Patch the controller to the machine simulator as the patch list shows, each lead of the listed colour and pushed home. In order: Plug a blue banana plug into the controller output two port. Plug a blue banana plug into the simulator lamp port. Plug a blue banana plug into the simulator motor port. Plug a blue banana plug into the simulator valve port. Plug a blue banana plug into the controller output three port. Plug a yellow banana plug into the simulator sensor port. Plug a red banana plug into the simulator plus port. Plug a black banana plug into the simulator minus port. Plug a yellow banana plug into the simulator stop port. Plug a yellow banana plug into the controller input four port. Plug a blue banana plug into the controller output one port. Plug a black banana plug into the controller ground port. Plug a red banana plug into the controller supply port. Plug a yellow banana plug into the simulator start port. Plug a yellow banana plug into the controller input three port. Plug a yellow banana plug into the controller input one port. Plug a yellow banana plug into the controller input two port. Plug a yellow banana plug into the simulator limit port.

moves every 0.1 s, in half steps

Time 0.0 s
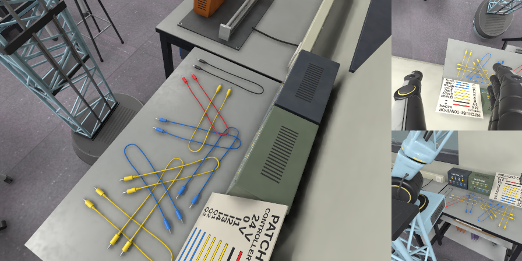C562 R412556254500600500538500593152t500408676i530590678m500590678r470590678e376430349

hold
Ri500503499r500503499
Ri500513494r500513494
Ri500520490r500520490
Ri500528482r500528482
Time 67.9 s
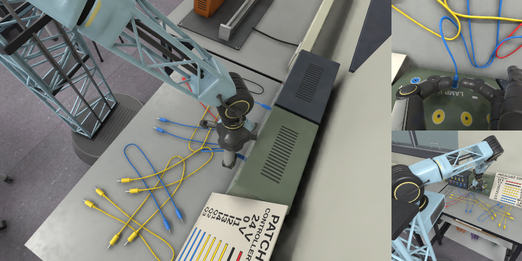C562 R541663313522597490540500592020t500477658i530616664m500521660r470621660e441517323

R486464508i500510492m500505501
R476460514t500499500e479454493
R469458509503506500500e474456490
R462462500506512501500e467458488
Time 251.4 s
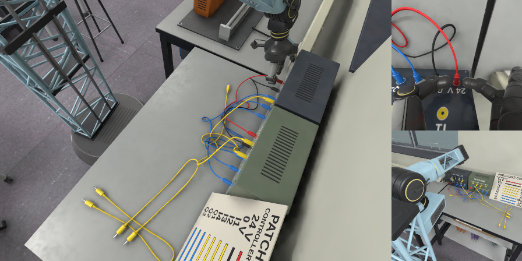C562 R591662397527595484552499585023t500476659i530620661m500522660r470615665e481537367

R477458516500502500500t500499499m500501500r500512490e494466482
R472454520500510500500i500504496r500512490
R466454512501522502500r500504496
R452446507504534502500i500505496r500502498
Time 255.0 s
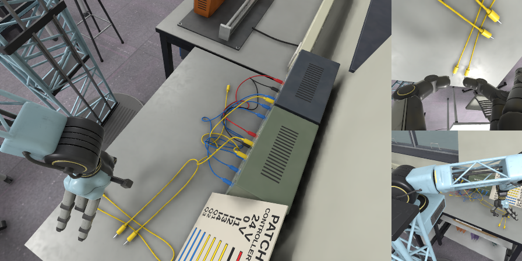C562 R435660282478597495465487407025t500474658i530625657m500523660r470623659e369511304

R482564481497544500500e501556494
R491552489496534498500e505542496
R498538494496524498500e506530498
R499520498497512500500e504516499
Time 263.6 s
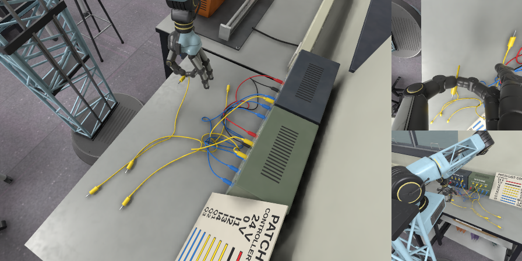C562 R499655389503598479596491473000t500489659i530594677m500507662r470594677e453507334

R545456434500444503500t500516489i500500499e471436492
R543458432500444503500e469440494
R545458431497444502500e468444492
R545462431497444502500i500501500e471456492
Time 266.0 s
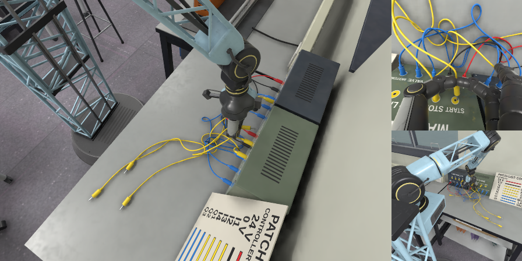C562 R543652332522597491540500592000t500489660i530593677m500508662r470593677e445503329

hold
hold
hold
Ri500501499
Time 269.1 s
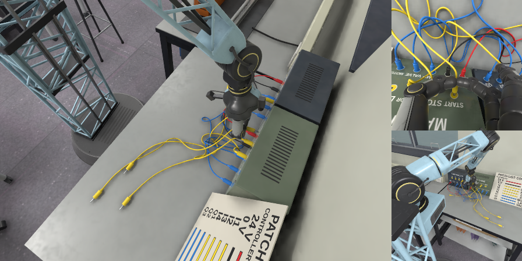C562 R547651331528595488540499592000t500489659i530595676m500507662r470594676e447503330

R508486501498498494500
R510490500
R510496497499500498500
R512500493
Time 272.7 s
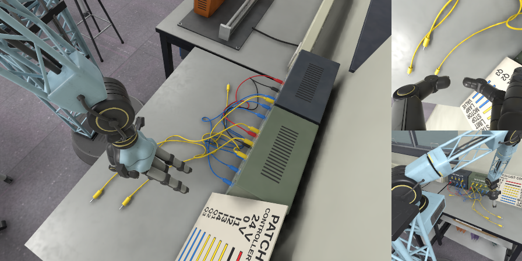C562 R467653287507597478598489482025t500475657i530624658m500523660r470625657e408483316

R423566449502552496500e466554471
R445568462502550496500
R465564479502544496500
R481552489500534497500
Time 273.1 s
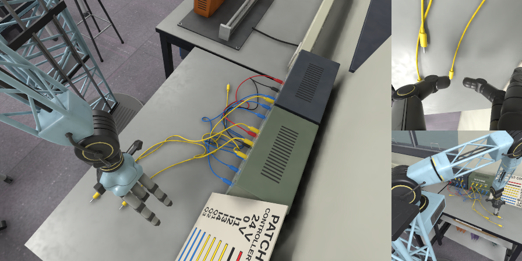C562 R456667280502598478584487448025t500475657i530624658m500523660r470625657e403496311

R492538493499524498500
R499520498499512498500
hold
hold
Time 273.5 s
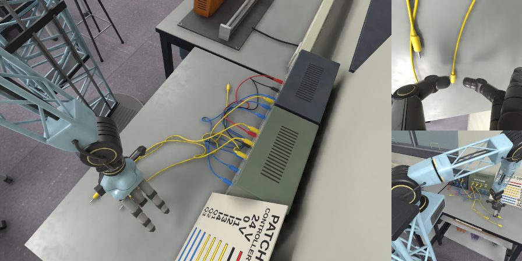C562 R455671280501597478580486441025t500475657i530624658m500523660r470625657e404500310

hold
R500500500500500500500
hold
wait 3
R501502502t500504501m500496500
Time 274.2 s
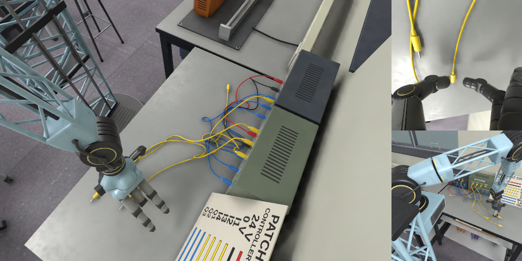C562 R455671279501597478580486441025t500475657i530624658m500523660r470625657e404500310

R500506503t500502500i500501499m500497499r500499501e495510497
R498510504t500506498i500498501m500490496r500495505
R498510504t500502500i500501499m500498500r500500501
R501510504t500502499i500501499m500496499r500499501
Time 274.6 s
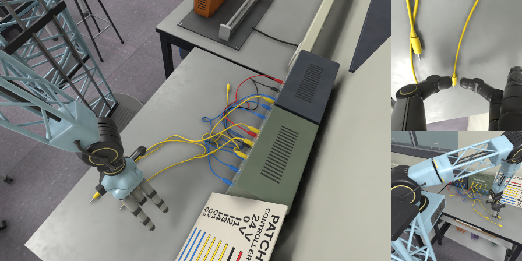C562 R455673280501598478580486441014t500479657i530620661m500516658r470623659e403502309

R501510504t500507497i500501499m500490496r500498502
R500510503t500501500i500504496m500502501r500502498
R500510503t500500501i500505496
R500512503i500505496
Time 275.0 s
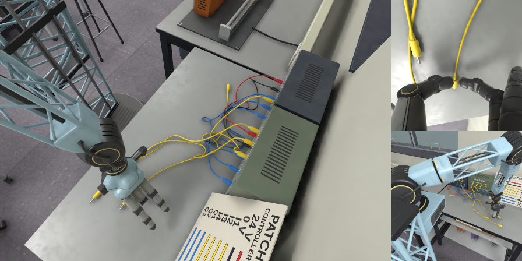C562 R455675281501597478580486441012t500481657i530622660m500517659r470624658e404504309

R500512500i500505496
R500512500
R500510500
R500510500
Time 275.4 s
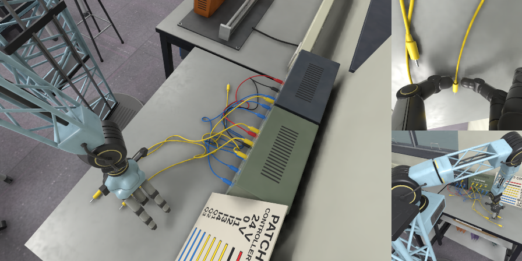C562 R455678281501598478580486441015t500480657i530625657m500518660r470625657e405506309

R500510500
R498512501
R498510501
R500498500
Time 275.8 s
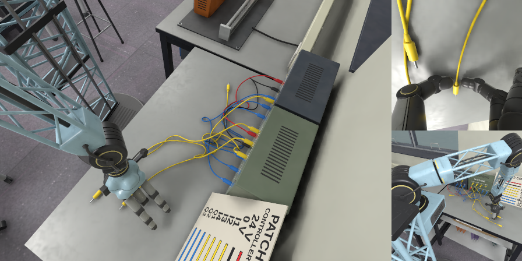C562 R455679281501598478580486441014t500481656i530625657m500518660r470625657e405508309

Rt500498502
hold
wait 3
Rt500502500m500498500
Rt500505500m500496500
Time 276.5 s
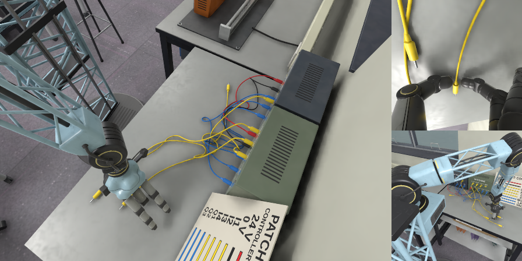C562 R455679281501597478580486441015t500480658i530625657m500518660r470625657e405507309

hold
Rt500504500m500495500
Rt500503500m500496500
Rt500503500m500496500
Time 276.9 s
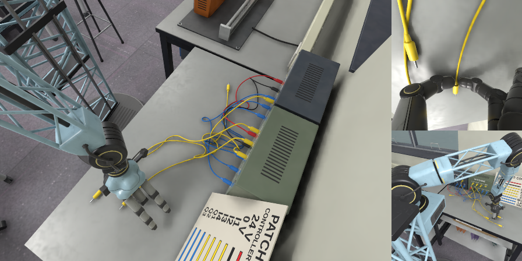C562 R455679281501597478580486441005t500485658i530625657m500513660r470625657e405507309

Rt500503500m500495500
Rt500504500
Rt500504500m500496500
Rt500504500m500496500
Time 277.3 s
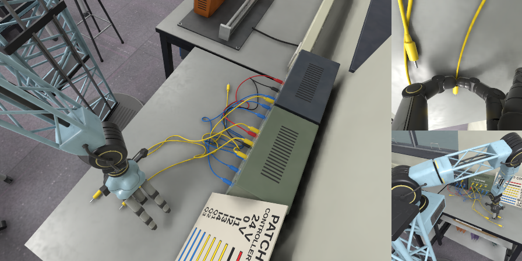C562 R455679281501597478580486441000t500488658i530625657m500509660r470625657e405507309

Rt500505500m500495500
Rm500494499
Rt500504497i500498501m500493496r500498502
Rt500510493i500494505m500484490r500494505
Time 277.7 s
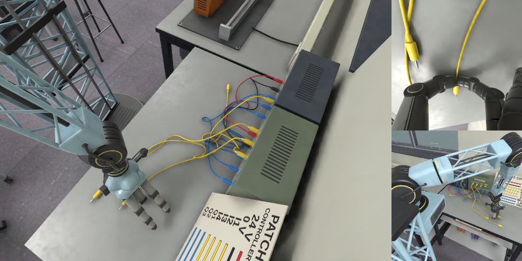C562 R455679281501597478580486441000t500489660i530624657m500509662r470625657e405507309

R500500500t500515489i500493506m500476483r500493506
R500492500i500492506m500476483r500493506
R500482500i500492506m500477484r500492506
R500472500t500512492i500492506m500482488r500492506
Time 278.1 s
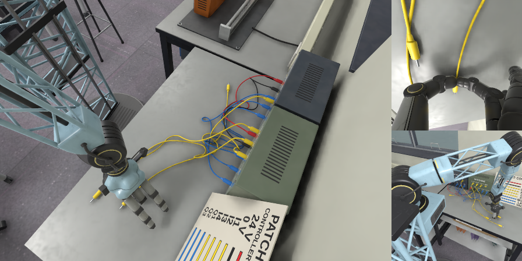C562 R455677281501597478580486441000t500489659i530615664m500508661r470617664e405506309

R500470500t500508494i500492505m500487492r500492506
R501482502t500508495i500492505m500488493r500492505
Ri500492505r500492505
Ri500492505r500495503
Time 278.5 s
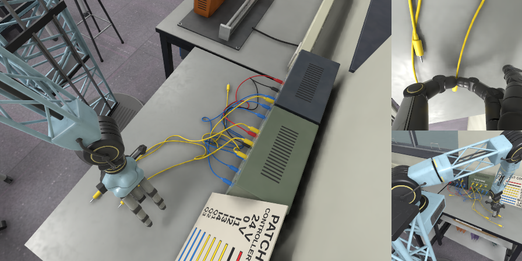C562 R455673281501597478580486442000t500489659i530606670m500508661r470606671e405502310

Ri500492505r500494503
Ri500493504
Ri500495502
Rr500496502
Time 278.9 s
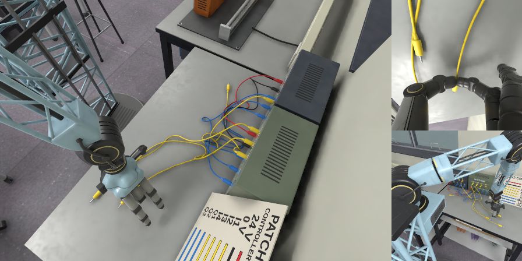C562 R455673281501597478580486441000t500489659i530598675m500508661r470601674e405502310

Ri500498501r500496502
R501498502i500498501r500496502
R512488511500494500500r500497501
R524474524501488502500r500498501
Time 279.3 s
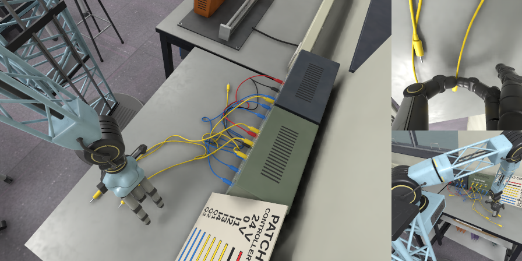C562 R456672282501598478581486443000t500489659i530595676m500508661r470597676e405501310

R541460542500482503500r500498501e521468514
R556450558500478503500
R564442564500474503500r500499500
R566440570500472503500t500510494m500485491
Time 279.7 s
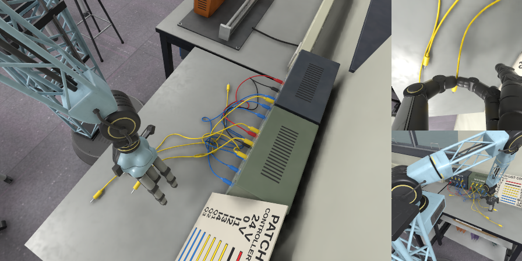C562 R467662293503597478589487457000t500489659i530595676m500508661r470595677e412492315

R568444573498470504500t500511493m500483489e540454532
R573448575498470504500t500512491m500481487e540460532
R574454574500470503500t500514491m500479486e547466534
R578458576500468503500t500515490m500477484e549470535
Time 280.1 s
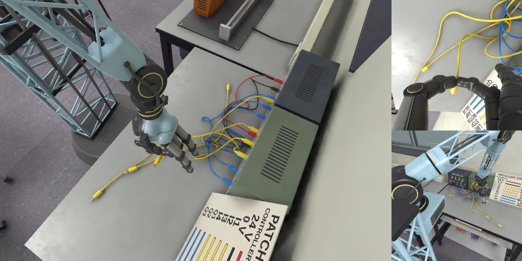C562 R483650309506597478597489479000t500489659i530595676m500508661r470595676e422482322

R578466579498466504500t500516489m500477483e551480536
R580474582498466504500e557490536
R582482581498466504500e555494533
R583486579497464502500e556500535
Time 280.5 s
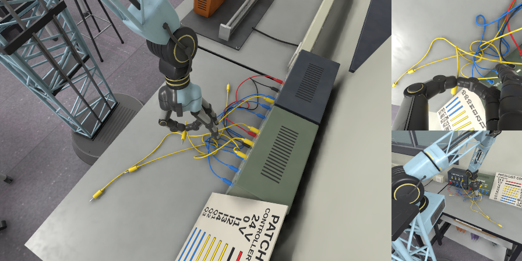C562 R501644327509597478600492505000t500489659i530595676m500508661r470595676e434479330

R582490581498464501500e557504536
R582492583498466501500e557508536
R583494582496464501500e555510538
R585496581496462501500e555516538
